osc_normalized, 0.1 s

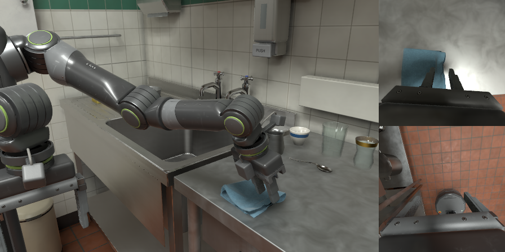R 593 93 992, 0 0 -100, 0 -100 0, 110. L 681 534 941, 6 36 -93, 99 -13 1, 34. Camera 1058 48 1307, -77 55 -32, 59 80 -3

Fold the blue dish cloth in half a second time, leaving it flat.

[-0.002, 0.003, 0.001, 0.000, 0.000, 0.000, -1.00, 0.004, 0.003, -0.026, 0.010, 0.001, 0.001, 0.37]
